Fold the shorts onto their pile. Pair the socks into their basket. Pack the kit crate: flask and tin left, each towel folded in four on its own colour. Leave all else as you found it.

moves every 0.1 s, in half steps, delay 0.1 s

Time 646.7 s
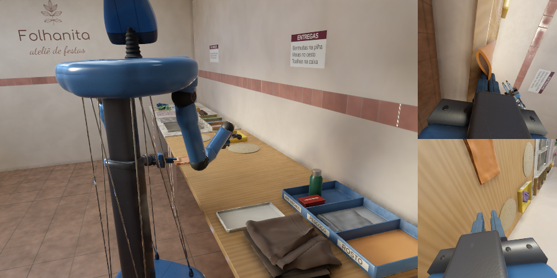C516 R516650717489569572490428568018e481636612 L435677736594516532516401504006e369637646

L490482497495500514500
L490480497495500514500
L490480497495502514500
L490480497495502512500
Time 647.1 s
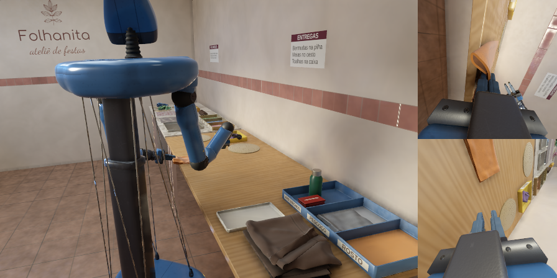C516 R516650717489569572490428568018e481636612 L433672736591529531527404508006e369638641

L488480499497500512500
L486480499497502514500
L486478497495502516500
L484476495495500514500
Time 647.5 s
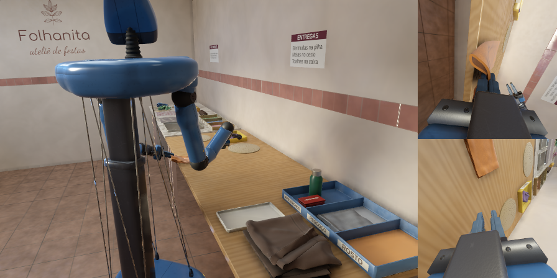C516 R516650717489569572490428568018e481636612 L430668736588537529536407511006e368638640

L484478493495500514500
L484480493495502514500
L484482495495502514500
L484482497495502514500
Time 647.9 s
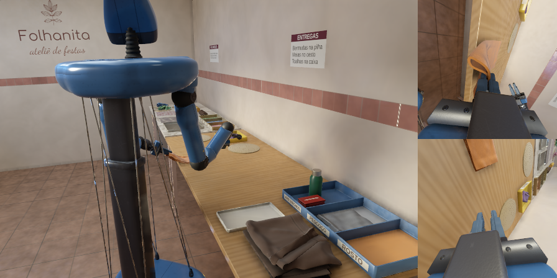C516 R516650717489569572490428568018e481636612 L427663734584548527546412514006e368638639

L484482497495500516500
L484480497495500516500
L484478495495502516500
L482480495495502518500
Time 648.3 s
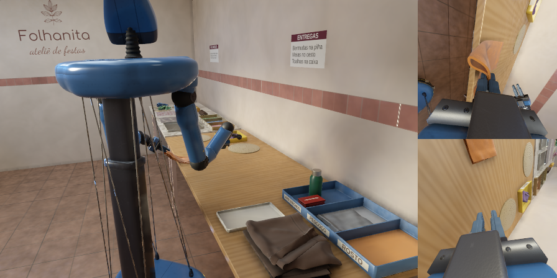C516 R516650717489569572490428568018e481636612 L424659734578558525555418517006e368638641

L482484497495502518500
L484484497495502516500
L486484495495500514500
L486486495497500510500
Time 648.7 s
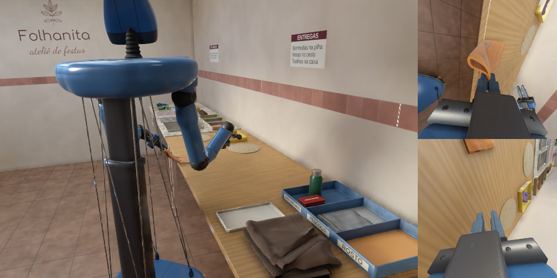C516 R516650717489569572490428568018e481636612 L419655733569569521566428519006e369637644

L488488497497502508500
hold
L498498500500500502500
hold
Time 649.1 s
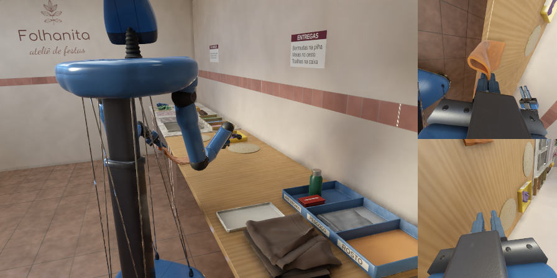C516 R516650717489569572490428568018e481636612 L418653732566573520570431520006e369637646

hold
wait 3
L506496500498500504500
L514490503497500510500
L520488507497502514500
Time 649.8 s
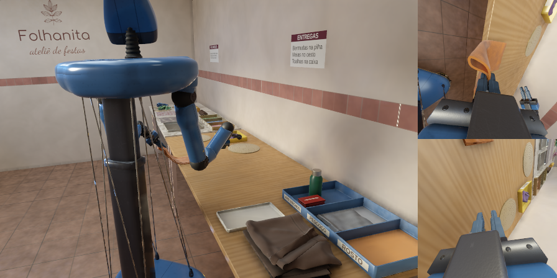C516 R515650717489569572489428568018e481636612 L418653732564574519571433521006e370637647

L522488505495502516500
L524486508495500516500
L526486508495502518500
L528492508495502518500
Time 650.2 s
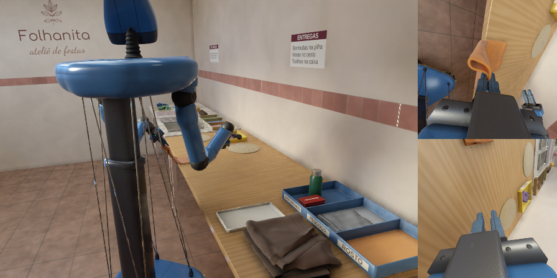C516 R516650717489569572490428568018e481636612 L423650734556581517578441522006e372635653

L528496508495500518500
L528498508495500516500
L530496508495502516500
L530500508495500516500
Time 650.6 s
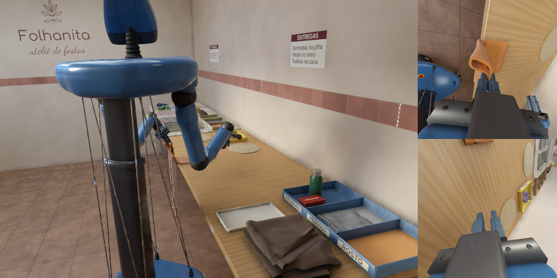C516 R516650717489569572490428568018e481636612 L429649736545588513585453524006e378633660

L530502508497500516500
L530502508497500516500
L529502510495500516500
L527504510495500516500
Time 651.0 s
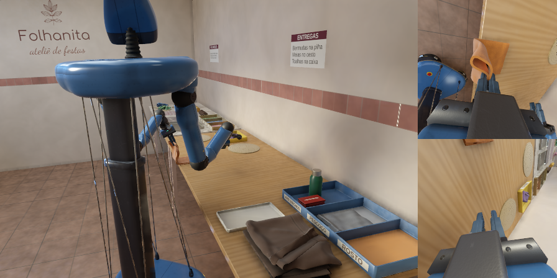C516 R516650717489569572490428568018e481636612 L436650738534593510590464525006e384629666

L528504508497500514500
L528504506497500514500
L526506506495500514500
L526512508495500512500
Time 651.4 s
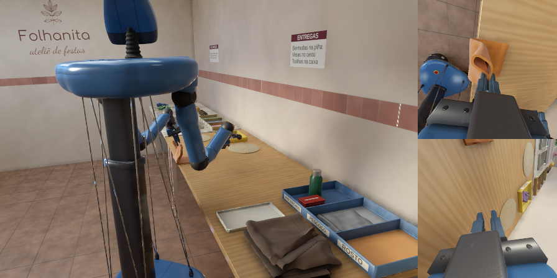C516 R516650717489569572490428568018e481636612 L442651740523597507594476526006e391625671

L526516508497500512500
L524518508497500512500
L522520507497500512500
L520520507497500512500
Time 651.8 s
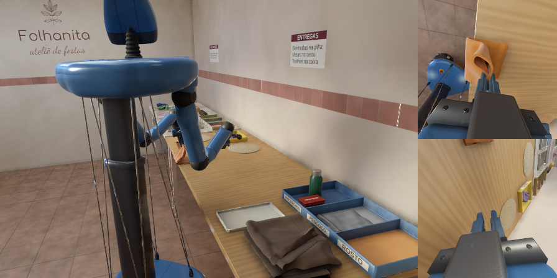C516 R516650717489569572490428568018e481636612 L448655741514599503595485526006e397620675

L518518505497500510500
L516518503497500510500
L514518503497500510500
L512518505499500508500
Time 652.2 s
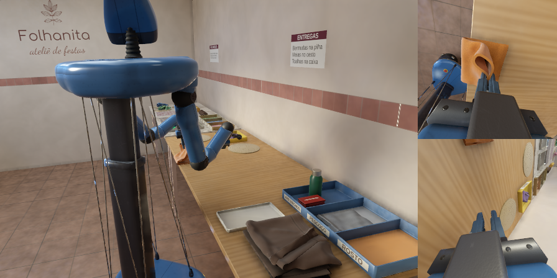C516 R516650717489569572490428568018e481636612 L452659743506600501596494527006e402616678

L512520503499500508500
L512520503497500508500
L512520503497500508500
L508520503498500506500
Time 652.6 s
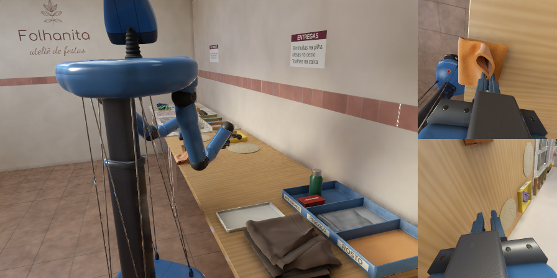C516 R516650717489569572490428568018e481636612 L455664744499600499596501527006e406612680

L506520500500500506500
L504518498
L506518498500500504500
L504518500498500504500
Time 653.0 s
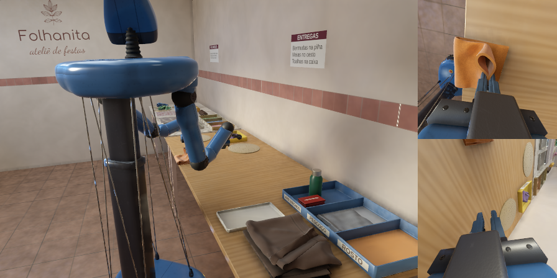C516 R516650717489569572490428568018e481636612 L457669744495600499596505527006e409609682

L504518502498500504500
L504516502500500504500
L502514500500500504500
L500510500
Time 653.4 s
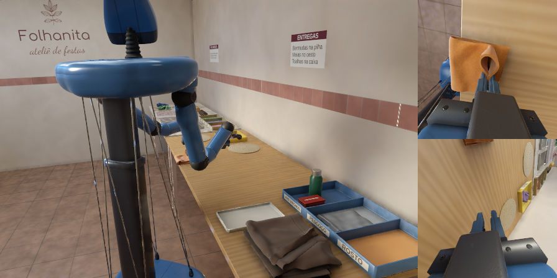C516 R516650717489569572490428568018e481636612 L458673744492600497596509527006e411606684

L500508502
L500506500
L500502500
hold
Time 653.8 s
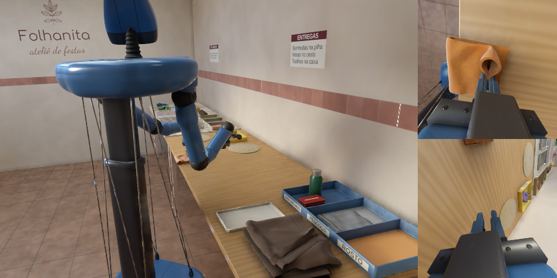C516 R516650717489569572490428568018e481636612 L458675744491600497596510527006e412604685

hold
hold
L500498500500500498506
L502498500500500496500
L502500500502500496512
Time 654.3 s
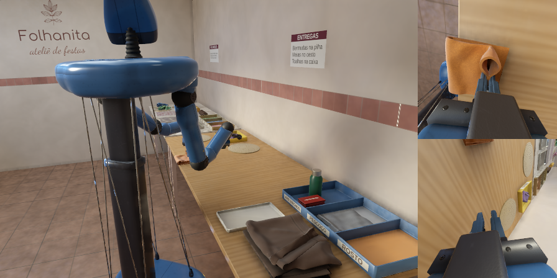C516 R516650717489569572490428568018e481636612 L458675744492600497596508527006e412605685

L502498500502500494500
L502496500503500492518
L504496502503500492500
L506498502502500494506
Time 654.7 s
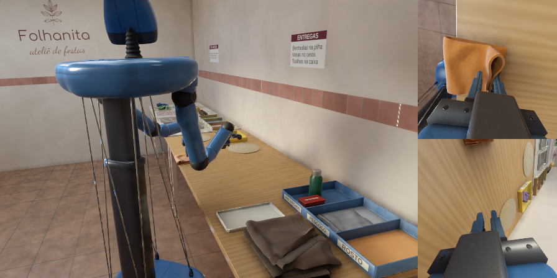C516 R516650717489569572490428568018e481636612 L459674745497600499596503527024e410608683

L508498503503500492500
L508498503503500492500
L508498503501500492500
L512498503503500490505
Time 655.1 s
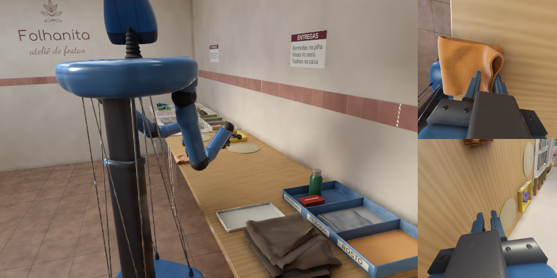C516 R516650717489569572490428568018e481636612 L460674745502600501596497527030e408609682

L514498505503500490500
L518498507503500490503
L519496509503500488500
L517498509503500488503
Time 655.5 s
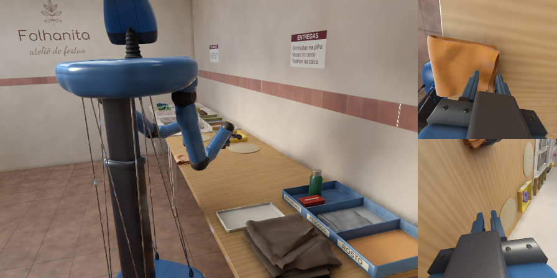C516 R516650717489569572490428568018e481636612 L464673747510599503596490527038e408610682

L515498509503500490500
L515498509505500490503
L514498507503500490500
L510498505503500492500
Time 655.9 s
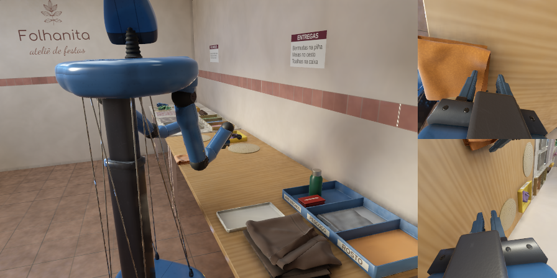C516 R516650717489569572490428568018e481636612 L467673749518598505595481526044e407610682

L508492504502500494500
L504486500502500494500
L504476500
L504468500500500496504
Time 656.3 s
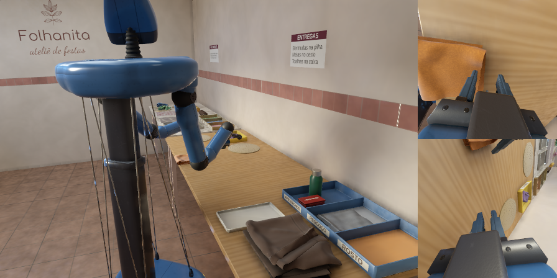C516 R516650717489569572490428568018e481636612 L469671749522597507594477526044e406611682

L504464502500500496500
L502466502
L502468502500500498500
L502474500
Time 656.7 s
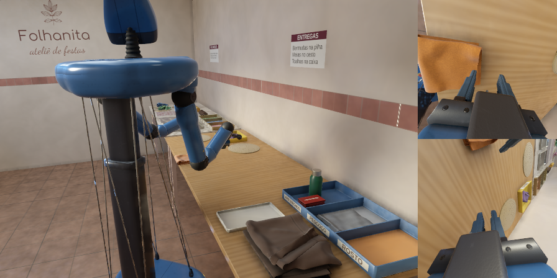C516 R516650717489569572490428568018e481636612 L469663750525597507593474526048e406611682

L500486500
hold
hold
L488496493502500496503
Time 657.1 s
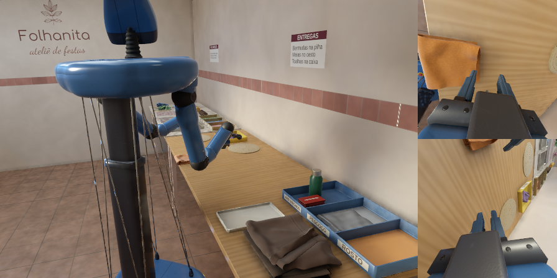C516 R516650717489569572490428568018e481636612 L470661750525597507593474526048e406611682

L477492489503500490500
L467490486503500486500
L463488486505500484497
L457488483505500484500
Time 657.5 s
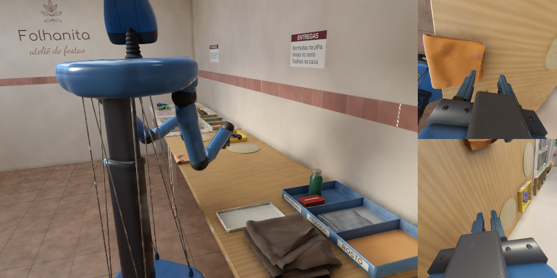C516 R516650717489569572490428568018e481636612 L464659747533594509591466525051e401617678

L455486481505500482500
L453486481505500480500
L451488481505502478500
L453492483505502478500
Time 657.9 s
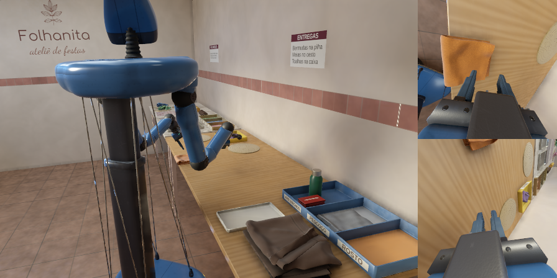C516 R516650717489569572490428568018e481636612 L452655743548587514584450523048e387628667

L455498485505500478500
L459502487505500480500
L459504487505500480505
L459506489505500478500
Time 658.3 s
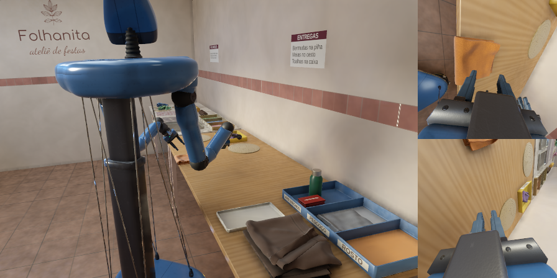C516 R516650717489569572490428568018e481636612 L443655740561577517575437520048e378633658

L459508487505500478500
L461510487505500478500
L461512489507500478500
L460514491508500476500
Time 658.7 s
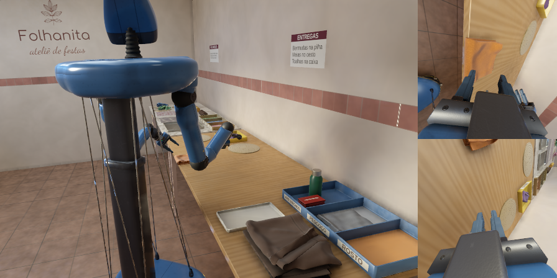C516 R516650717489569572490428568018e481636612 L433657737573565521563424517053e372636649

L463516490506500476500
L467518488505500478500
L471518488505500478503
L478520493505500478500
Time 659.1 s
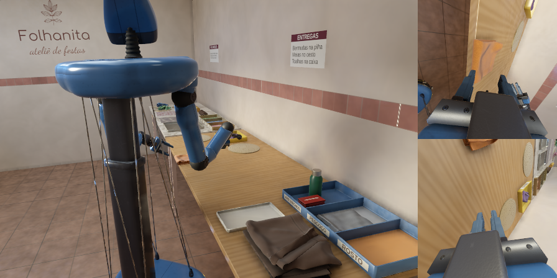C516 R516650717489569572490428568018e481636612 L426661735582552523551415513053e369638643

L486522497507498480500
L494524500507500480500
L500524502505500478496
L502526502505500478500
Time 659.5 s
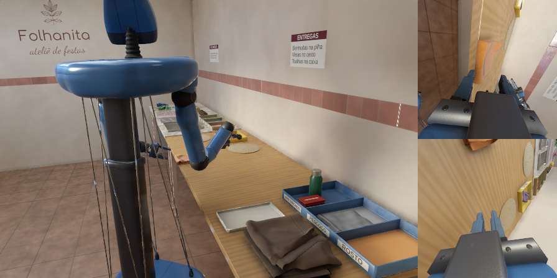C516 R516650717489569572490428568018e481636612 L424666734589537525536407509056e368638640

L504532500505500478500
L502534500505500478506
L500536500505500480500
L498534500505500482500
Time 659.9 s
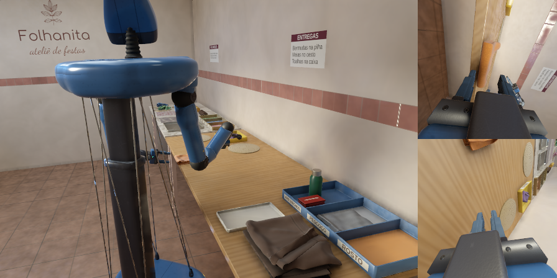C516 R516650717489569572490428568018e481636612 L424673735594520526520402505052e367638643

L498530498505500482500
L500526498505500486500
L500520500503500490504
L500510500
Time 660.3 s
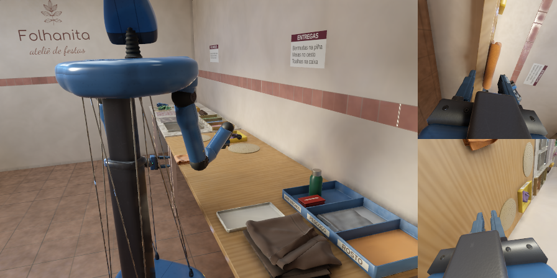C516 R516650717489569572490428568018e481636612 L424680735596507527507400501052e367636650

hold
hold
L500500500500500500504
L500500500500500500497
